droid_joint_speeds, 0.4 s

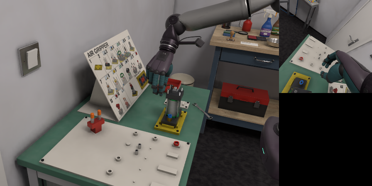R joints 28 26 29 88 26 66 -94, 527 57 174, 0 -1 -100, 15 99 -1, 17, tips 15 31 124, 23 63 125, 6 63 125, -10 40 66, -21 39 60. Torso joints 634. Base. Camera 344 881 588, 27 -85 -46, -94 -33 6

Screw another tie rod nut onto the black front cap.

[-0.68, 0.85, 0.18, -0.89, -0.74, 0.84, -0.84, 0.82, 0.000, 0.000, 0.000, 0.000, 0.000, 0.000, 0.000, 0.000, 0.000, 0.000, 0.000, 0.000, 0.000, 0.000, 0.000, 0.000, 0.000, 0.000, 0.000]
